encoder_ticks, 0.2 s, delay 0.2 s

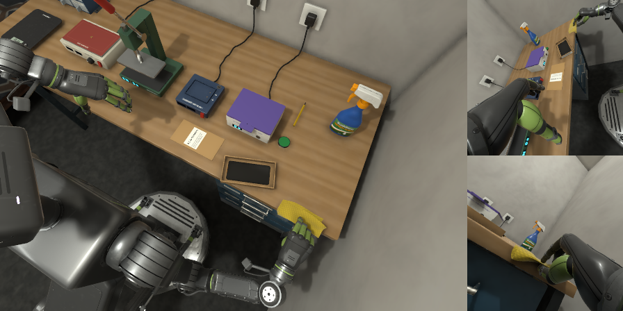R joints -8 7 74 113 99 -66 -64, 315 -520 785, 88 -2 -47, 47 0 88, 0, tips 15 36 123, 16 55 124, 6 44 66, -10 40 59, -21 40 54. L joints 111 61 -67 133 -69 77 -155, 301 128 970, 1 -1 -100, -57 82 -2, 96, tips 15 12 123, 21 -106 124, 4 -106 125, -13 -107 122, -28 -104 102. Torso joints 219. Camera 143 -374 1545, 33 18 -93, 48 -88 0
1956,2132,2890,3334,3173,1294,1319,0,15,36,123,16,55,124,6,44,66,-10,40,59,-21,40,54,3315,2742,1280,3558,1268,2920,282,96,15,12,123,21,-106,124,4,-106,125,-13,-107,122,-28,-104,102,219

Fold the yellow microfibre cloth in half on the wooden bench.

1955,2135,2892,3340,3173,1295,1328,1,15,34,123,16,57,125,6,44,68,-10,41,61,-21,40,55,3316,2742,1281,3559,1269,2920,283,96,15,12,123,21,-106,124,4,-106,125,-13,-107,122,-28,-104,102,219
